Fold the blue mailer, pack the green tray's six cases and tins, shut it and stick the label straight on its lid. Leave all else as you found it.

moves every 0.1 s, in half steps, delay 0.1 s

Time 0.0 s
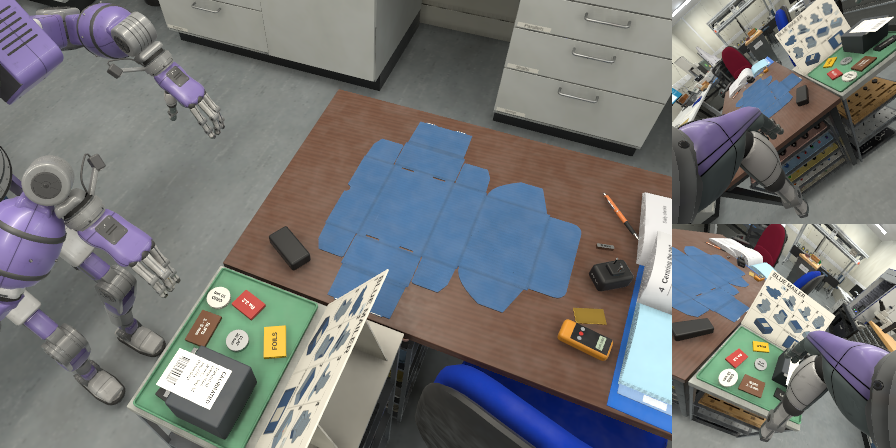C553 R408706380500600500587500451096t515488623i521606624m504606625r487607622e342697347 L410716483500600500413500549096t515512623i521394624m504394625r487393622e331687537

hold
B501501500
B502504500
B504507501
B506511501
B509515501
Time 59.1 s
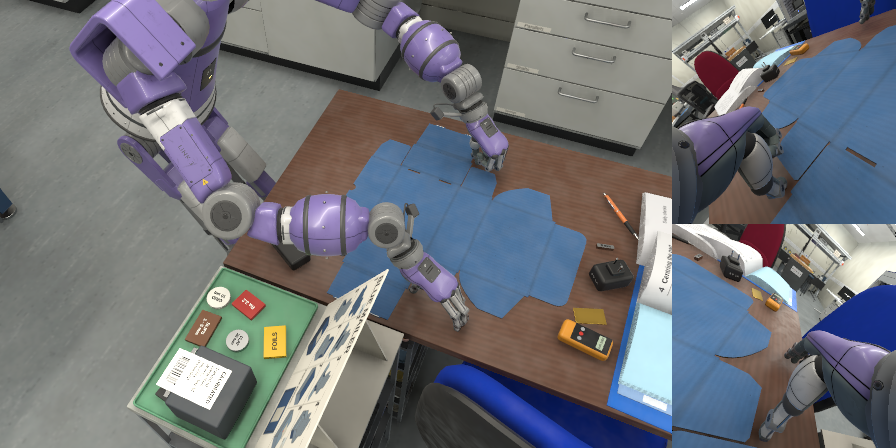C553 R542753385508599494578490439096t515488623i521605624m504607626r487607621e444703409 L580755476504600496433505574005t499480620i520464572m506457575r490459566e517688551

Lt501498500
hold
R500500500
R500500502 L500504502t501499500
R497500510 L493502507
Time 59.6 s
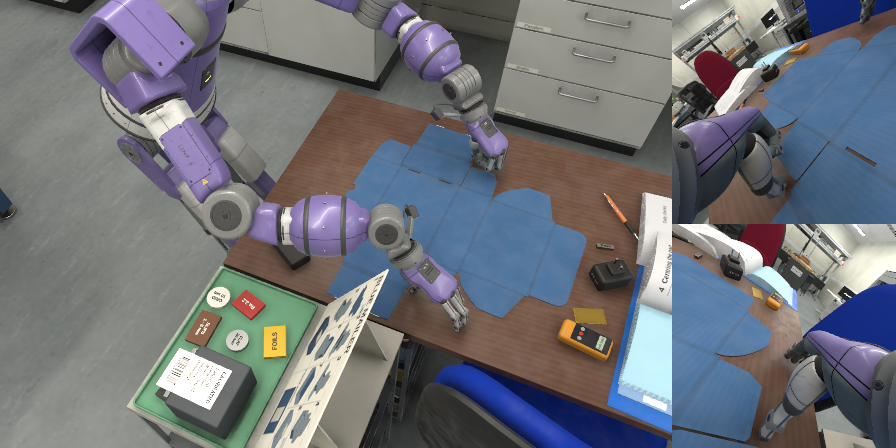C553 R542754385508599494578490439096t515488623i521605624m504607626r487607621e444703409 L580755476504600496433505574004t499479620i520464572m506457575r490459566e517688551

R494500517 L486502516
R493500521 L488502519t501500500
R498498520 L494504519t501499500
R499500522 L498502520
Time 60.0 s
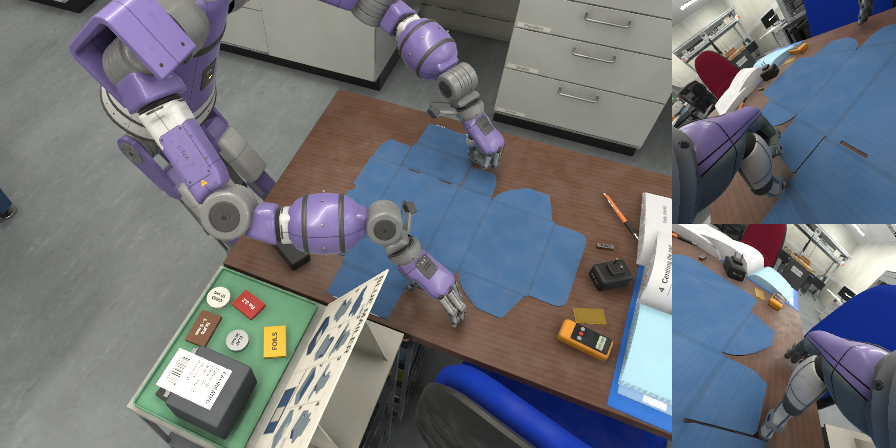C553 R541754388508599494578489438096t515488623i521605624m504607626r487607621e442704409 L578755478504600496433506574001t500477619i520464572m506457575r490459566e516688556

R499502526 L497500524
R500502530 L496500530500498500500e499490526
R500502532 L496502532
R500502534t501499500 L498502534
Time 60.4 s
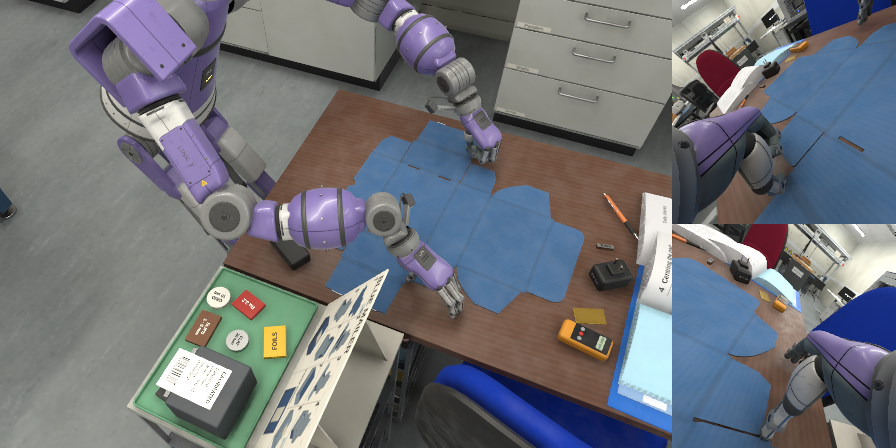C553 R541753393508599494578490439096t514488623i521605624m504607626r487607621e442705411 L577755483504600496433505574000t500475619i520464572m506457575r490459566e516687559

R500502534500498500500 L498502534
R500502536t502499500 L500502538
R500502536 L498502538500498500500t500501500
R500502538 L498502538
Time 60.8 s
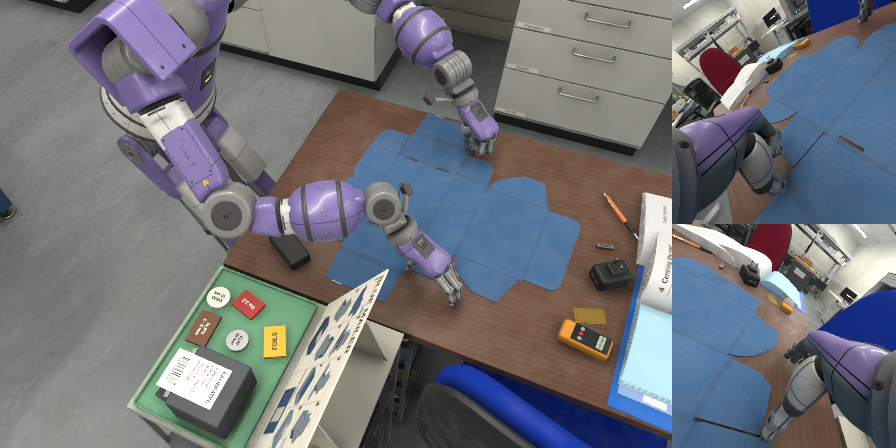C553 R541753401508599494579490439096t514488623i521605624m504607626r487607621e442708414 L577755491504600496433506574000t501475619i520464572m506457575r490459566e514686567

R502500536 L496502538
R502502536500498500500t502500500 L496502538
R500502538 L496502538
R498502538t502500500 L496502538500498502500
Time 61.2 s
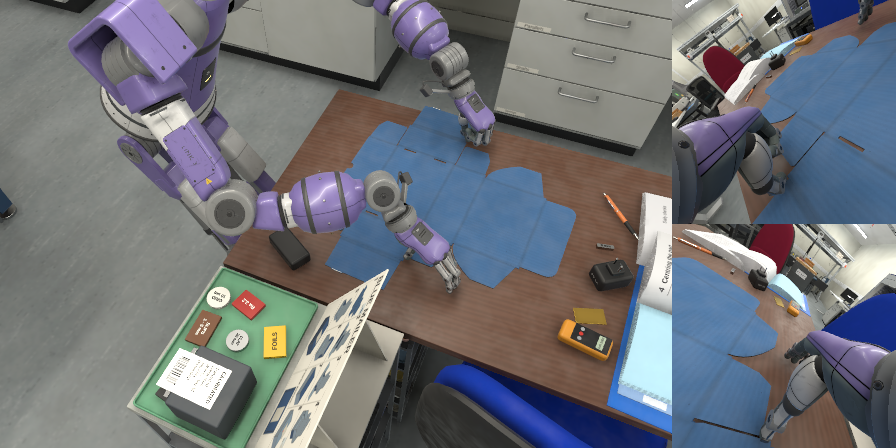C553 R541754407508600494579490440096t514487623i521605624m504607626r487607621e442709416 L576756498504600496432506573000t501475619i520464572m506457575r490459566e512685571

R498502534e501504508 L496502536
R499502522 L497502524
R501500508
Rt502500501
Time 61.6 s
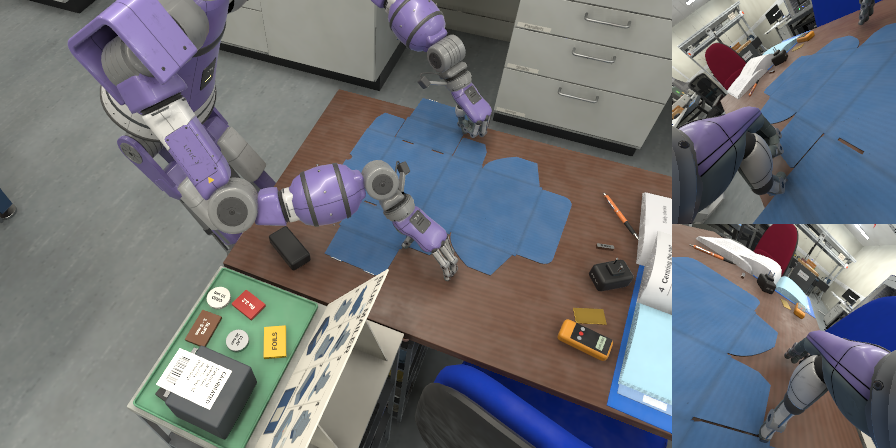C553 R541754414508600494579490440096t515487623i521605624m504607626r487607621e443710418 L575756505503600496431505573000t501474619i520464572m506457575r490459566e511683576

Rt503500501
L500502502
R501502512t502500500 L501500510
R501502524 L499500522
